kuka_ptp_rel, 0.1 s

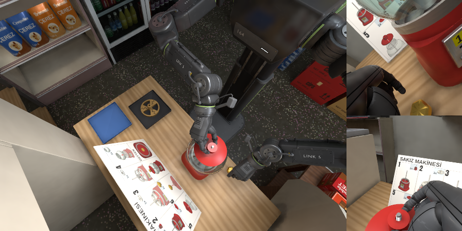R joints 75 11 -82 96 41 -55 100, 513 184 1135, -8 65 -76, 99 12 0, 15, tips 13 20 104, 14 58 105, 6 37 52, -9 36 47, -18 35 43. L joints 79 72 -122 116 16 -42 88, 439 314 915, 0 0 -100, -100 -1 0, 35, tips 13 -6 105, 13 -72 106, 5 -36 63, -8 -33 55, -18 -33 50. Torso joints 853. Base. Camera 682 199 1667, -25 -31 -92, -77 64 -1

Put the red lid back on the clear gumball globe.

R: GRIP(0.0)
R: SET_thumb({thumb_x -0.3, thumb_y -3.4, thumb_z 1.4})
R: SET_index({index_x -0.4, index_y 2.9, index_z 1.3})
L: PTP_REL {A1 0.13, A2 0.08, A3 -0.26, A4 -0.40, A5 0.03, A6 1.28, A7 -1.06}
L: GRIP(34.8)
L: SET_thumb({thumb_x 0.0, thumb_y -1.0, thumb_z 0.0})
L: SET_index({index_x -0.1, index_y 1.4, index_z 0.2})
